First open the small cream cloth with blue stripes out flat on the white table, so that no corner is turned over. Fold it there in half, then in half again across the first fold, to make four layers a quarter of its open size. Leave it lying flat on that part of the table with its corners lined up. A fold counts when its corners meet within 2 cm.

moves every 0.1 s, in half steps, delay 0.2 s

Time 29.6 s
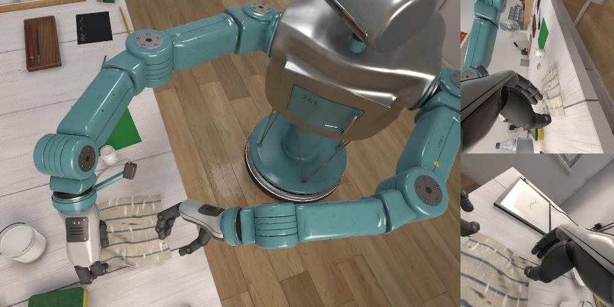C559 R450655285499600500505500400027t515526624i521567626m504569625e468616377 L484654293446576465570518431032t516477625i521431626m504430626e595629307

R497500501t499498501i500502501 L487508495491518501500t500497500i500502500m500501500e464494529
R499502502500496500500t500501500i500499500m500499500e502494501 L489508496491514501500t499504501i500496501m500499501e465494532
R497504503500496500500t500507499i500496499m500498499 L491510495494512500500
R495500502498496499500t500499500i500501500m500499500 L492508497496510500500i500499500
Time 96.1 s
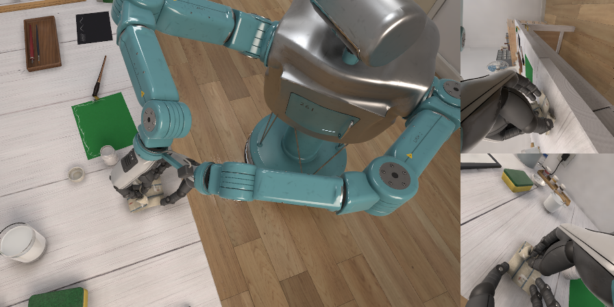C559 R463662322510599504407511464000t515542623i521555625m504554624e461602400 L474664326433569473542506410053t515487624i521420625m504419625e585629311

L549490499
L553490483
L556486465e555488467
L556484452e556494470
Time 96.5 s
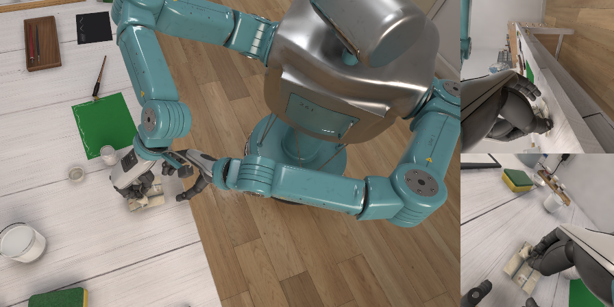C559 R463661322510599504408511463000t515542623i521555625m504554624e461602400 L483662327433569473543506410053t515487624i521419625m504419625e592625306

L551484442e553506473
L545484436e546512479
L537488435e536514483
L529488438
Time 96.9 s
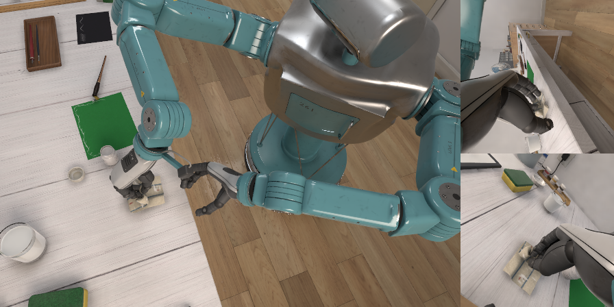C559 R463661322510599504408511464000t515542623i521555625m504554624e461602400 L495658314433569473542506410053t515487624i521419625m504419625e606625299

L520490446
L513490454
L506492466
L504494478
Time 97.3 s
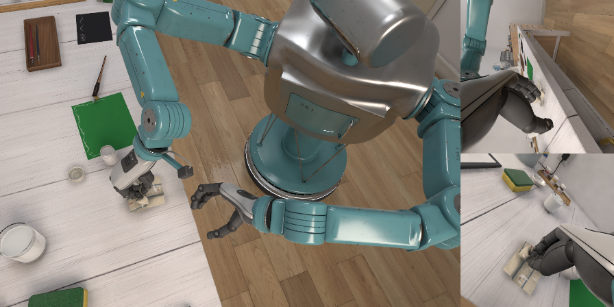C559 R463661322510599504408511464000t515542623i521555625m504554624e461602400 L500656302433569473542506409053t515487624i521419625m504419625e611628297

L502496490
hold
hold
hold
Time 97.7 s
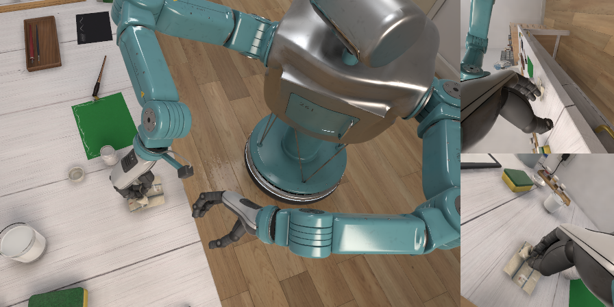C559 R463661322510599504408511464000t515542623i521555625m504554624e461602400 L501655299433569473542506410053t515487624i521419625m504419625e611628297

R500500500499500502500 L501500496
R502500501499500504500 L503498492
R504500501497500509500 L507496486
R506502502495500513500 L512494479
R509502503494500517500 L515492471
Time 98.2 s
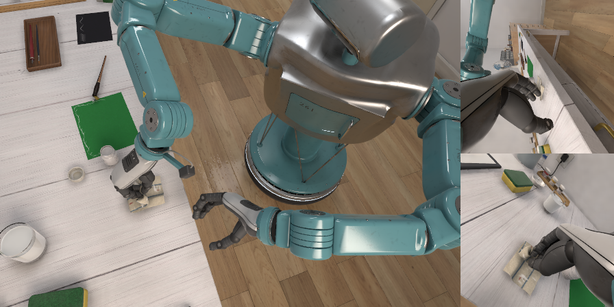C559 R463661322507600502407507463000t515542623i521555625m504554624e461601400 L501655298433569473542506410053t515487624i521419625m504419625e611628297

R509502505490500520500 L517492466
R509502505490500522500 L520490465
R509504503492500523500 L520488465e509492499
R509504503491500524500 L517490466e507492498
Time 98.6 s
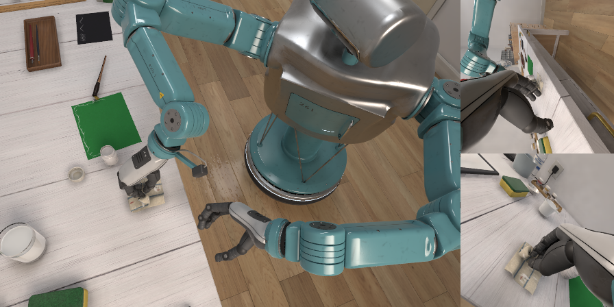C559 R464662323492600496407492463000t515542623i521555625m504554624e462600399 L505653291433569473542506410053t515487624i521419625m504419625e613629296

R511504504490500526500 L516490468
R509506503490500526500 L513494471
R509504503489500524500 L511492476
R507504505490500522500 L508494484
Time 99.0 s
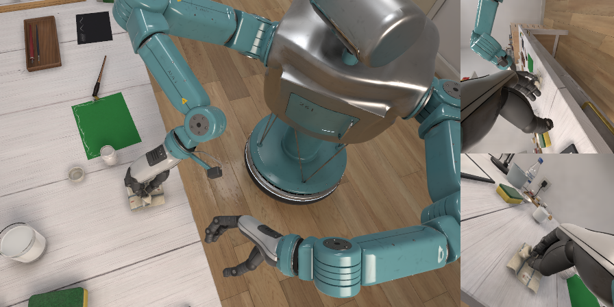C559 R466663324474596490411472465000t515542623i521556625m504554624e464598395 L508651284433569473542506410053t515487624i521419625m504419625e615628295

R506504502492500521500 L505496487
R506506502495500519500
R503504503494500515500
R504502501496500511500e501510485
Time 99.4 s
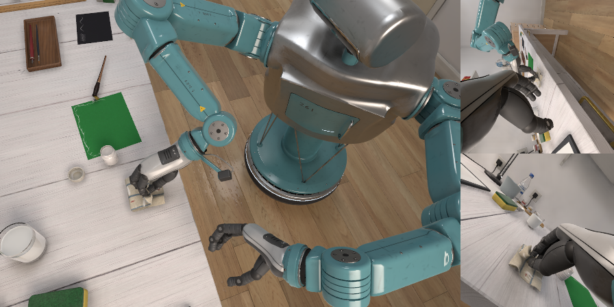C559 R467663324459590484416456467000t515542623i521556625m504554624e466598390 L510650281433569473542506410053t515487624i521419625m504419625e614628296

R502502501497500508500e497514490
R500498500500500500500t501505499i500496499m501499500
R498494499503500492500t500497501i500501500m500503501
R495492496505500487500t500491502i500506501m500507501
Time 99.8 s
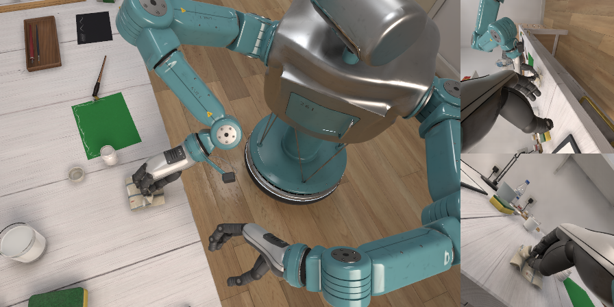C559 R467663324455587482419451468000t515542623i521556625m504554624e466600388 L510650281433569473542506410053t515487624i521419625m504419625e614628296

R494494498506500483500t500492502i500504501m500505501
R494496498507500481500t500489501i500508501m500508501
R494496498508500479500t500497500i500502500m500502500
R493498495510500480500t500493500i500506500m500506500
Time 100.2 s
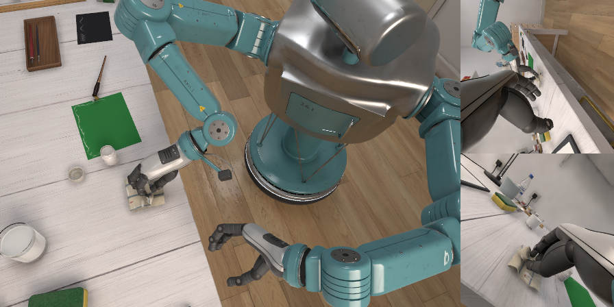C559 R466662324465593486414462466012t515533625i521561626m504561626e464599393 L510650281433569473542506410053t515487624i521419625m504419625e614628296

R493498495508500484500t500493500i500507500m500507500
R496498499503500491500
hold
R500500500
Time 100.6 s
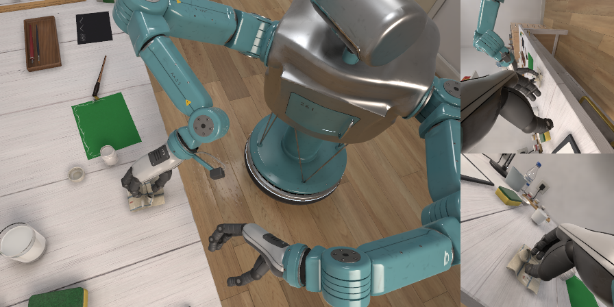C559 R465662323476597491410474464028t515526625i521568626m504568626e463599396 L510650281433569473542506410053t515487624i521419625m504419625e614628296

R501500498500500500500
hold
hold
hold
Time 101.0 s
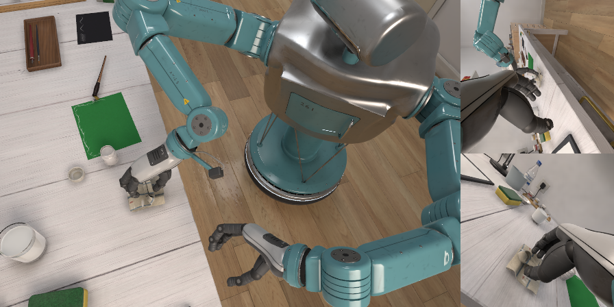C559 R465662323476597490410475464030t515524625i521570626m504570626e463599396 L510650281433569473542506410053t515487624i521419625m504419625e614628296

R501502498501500498500
R501500496501500496500
R504498495501500496500
R504498495501500496500
R507498494502500494500
R508498495503500492500
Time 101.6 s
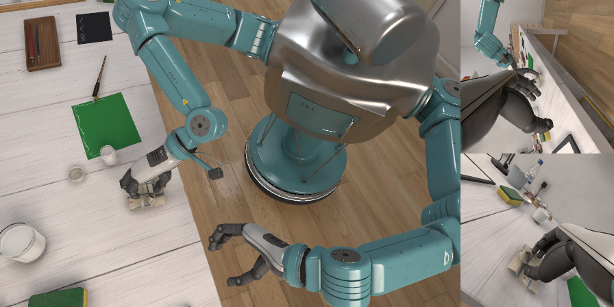C559 R466662323479597491410477464030t515524625i521570626m504570626e463599395 L510650281433569473542506410053t515487624i521419625m504419625e614628296

R511498498503500492500
R511498498503500491500
R513498499503500491500
R515500501503500491500
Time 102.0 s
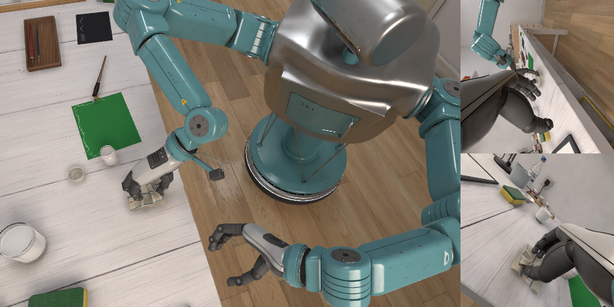C559 R468662322484598493408482464030t515524625i521570626m504570626e463599395 L510650281433569473542506410053t515487624i521419625m504419625e614628296

R514500503503500491500
R513500505503500491500
R515502506505500491500
R515504506505500491500
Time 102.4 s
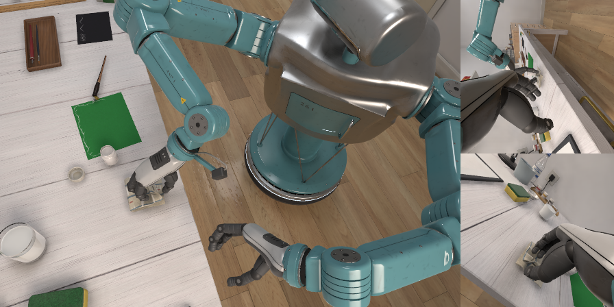C559 R471661322491599496407490463030t515524625i521570626m504570626e464599395 L510650281433569473542506410053t515487624i521419625m504419625e614628296

R513506505503500491500
R511508504503500491500
R509508503503500492500
R508508503502500494500
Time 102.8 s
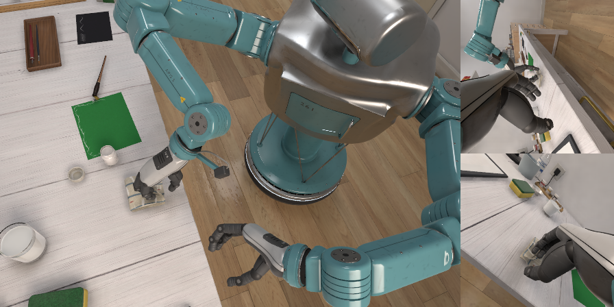C559 R475662323497600499407497463030t515524625i521570626m504570626e463599395 L510650281433569473542506410053t515487624i521419625m504419625e614628296

R508508503502500494500
R504508501
R502506501501500496500
hold
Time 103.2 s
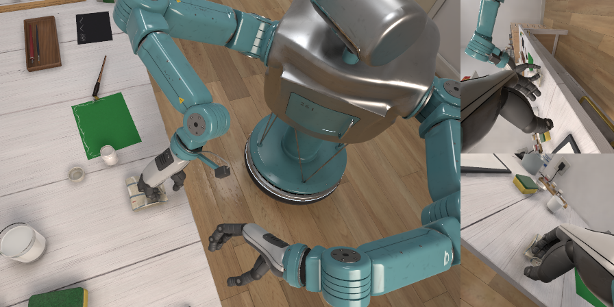C559 R477664324502600500407502463030t515524625i521570626m504570626e463600395 L510650281433569473542506410053t515487624i521419625m504419625e614628296

R500504500501500498500
R499504502501500498500
hold
hold
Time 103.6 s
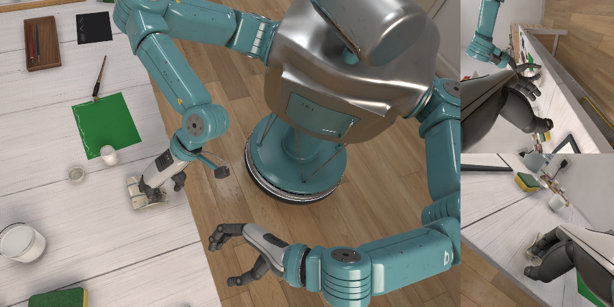C559 R477665324503600501407503463030t515524625i521570626m504569625e463600395 L510650281433569473542506410053t515487624i521419625m504419625e614628296

R500502500
Ri500499500
Rm500500499
Ri500499499
R500500500
R500498500
R501494498m500500501
R499492497499500502500
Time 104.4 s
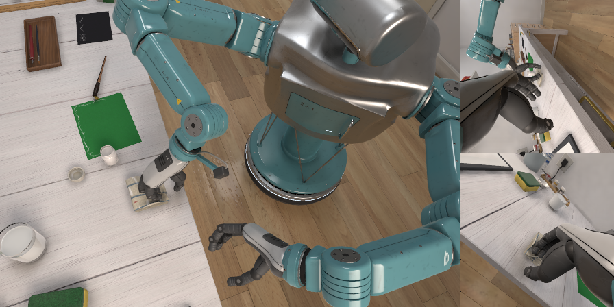C559 R476665324504600501407504463030t515524625i521569625m504569624e463600395 L510650281433569473542506410053t515487624i521419625m504419625e614628296

R496488499i500501501
R492486504499500504500
R488486508499500504500
R487488512498500506500
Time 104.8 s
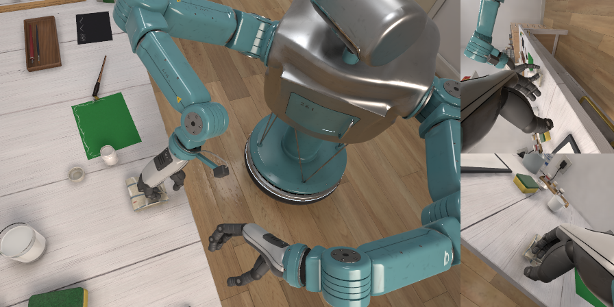C559 R476662324502600501407502463030t515524625i521569626m504569625e463599396 L510650281433569473542506410053t515487624i521419625m504419625e614628296

R484490515498500506500
R485492518498500506500e489506524
R486496520
R492500521499500502500
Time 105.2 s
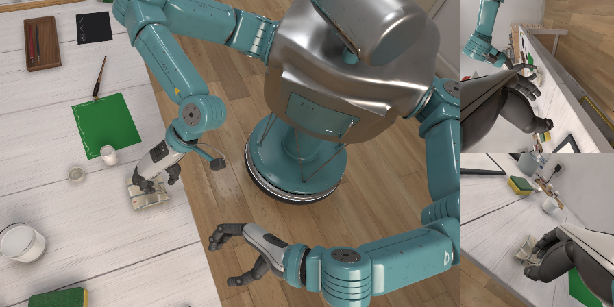C559 R472660327498600499407498463030t515524625i521570626m504569625e462599400 L510650281433569473542506410053t515487624i521419625m504419625e614628296

R499504519500500500500
R506508517501500498500 L502500501
R510510512501500496500
R512510509501500496500
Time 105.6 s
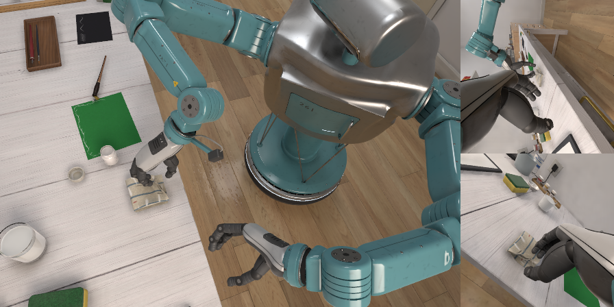C559 R472661331498600499407498463030t515524625i521570626m504569625e460600404 L510650281433569473542506410053t515487624i521419625m504419625e615628296

R511510504502500494500
R508512501504500495500
R506510500503500497500
R504508500501500496500
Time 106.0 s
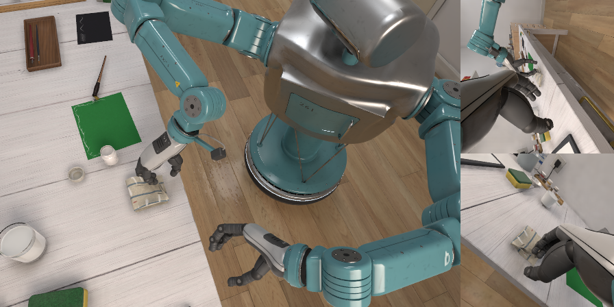C559 R474663333501600500407502463030t515524625i521570626m504569625e460601403 L510650281433569473542506410053t515487624i521419625m504419625e615628295

R504508500
R503506499501500498500
R502504501
R500504500
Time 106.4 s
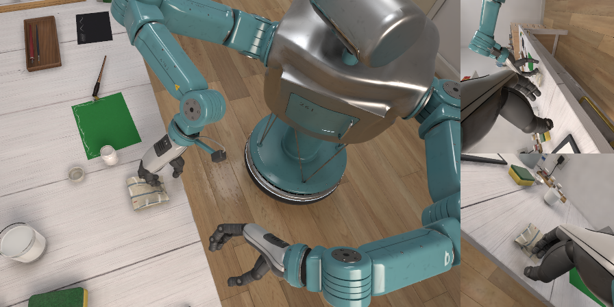C559 R475665332503600501407503463030t515524625i521570626m504569625e460601403 L510650281433569473542506410053t515487624i521419625m504419625e615628295

hold
R499504502
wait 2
R499496502i500499499
R499488502
R497478501
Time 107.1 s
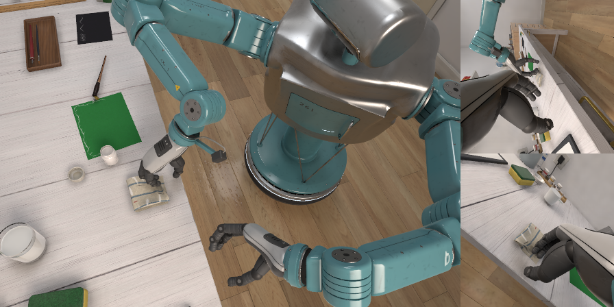C559 R475664333503600501407503463030t515524625i521569625m504569625e460601403 L510650281433569473542506410053t515487624i521419625m504419625e615628295

R496472500i500501500
R493474502
R493478502
R493484502
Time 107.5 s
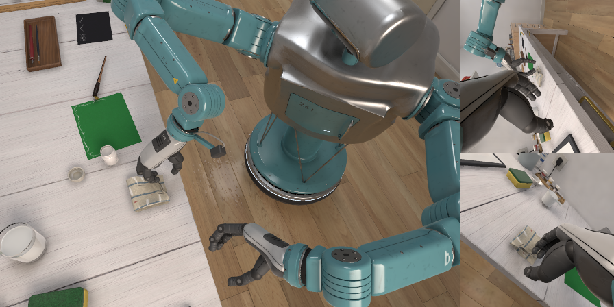C559 R474659333503600501407504463030t515524625i521569625m504569625e460599405 L510650281433569473542506410053t515487624i521419625m504419625e615628295

R495490502
hold
hold
hold
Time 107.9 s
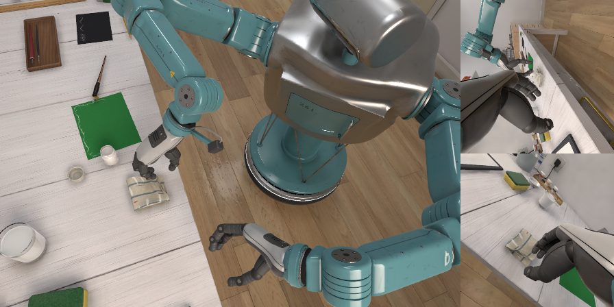C559 R473657333504600501407504463030t515524625i521569625m504569625e460599406 L510650281433569473542506410053t515487624i521419625m504419625e615628295

R495502496499500502500t500498500i500502501m500503500
R490504492498500506500t500497500i500503501
R485506490496500511500t500493500i500507500m500507500
R481508487494500515500t500498500i500501500m500501500
R480508486492500516500t500494500i500506500m500506500e498510489
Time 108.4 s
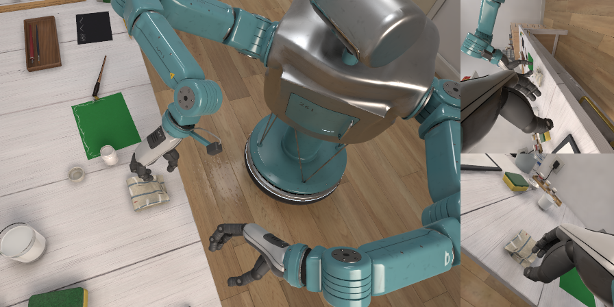C559 R471658332499600500407499463036t515521625i521573626m504573625e460599405 L510650281433569473542506410053t515487624i521419625m504419625e615628295

R480510486492500516500t500499500i500501500m500501500
R483508489495500513500t500493500i500507500m500507500
R488508491497500509500t500491500i500509500m500508500
R493512495i500508500m500508500
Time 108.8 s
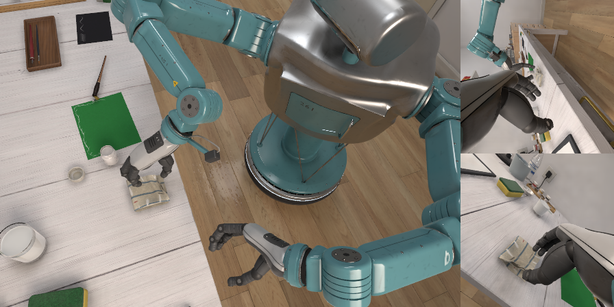C559 R467659329488599495408487463045t515517625i521577626m504577626e460600403 L510650282433569473542506410053t515487624i521419625m504419625e615628296

R496516499
R500516500
R500514500
R500510500
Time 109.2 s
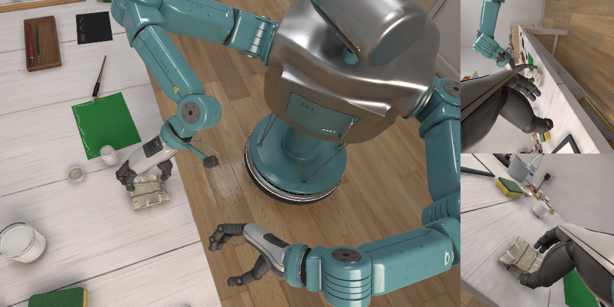C559 R466662328486599494408485464060t515509625i521585626m504585625e460601402 L510650281433569473542506410053t515487624i521419625m504419625e615628296

R500508500
R500506500
hold
hold
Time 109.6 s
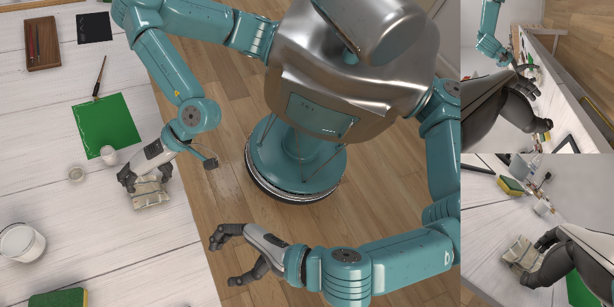C559 R466664328486599494408485464061t515509625i521585626m504585625e460602402 L510650281433569473542506410053t515487624i521419625m504419625e615628296

R500502500501500498500
R500504500t500502500i500498500m500498500
Rt500504500
R502504501501500498500t501507500i500496500m500497500
Rt501508500i500496500
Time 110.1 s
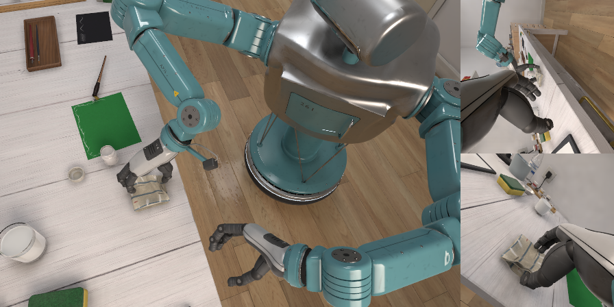C559 R466664328487599495408486463059t515509625i521584626m504584625e460602402 L510650281433569473542506410053t515487624i521419625m504419625e615628296

Ri500496500m500498500
R500504500t500506499i500496499m500497499
Rm500496499
R500504500500500500500t500502500i500498500m500497500
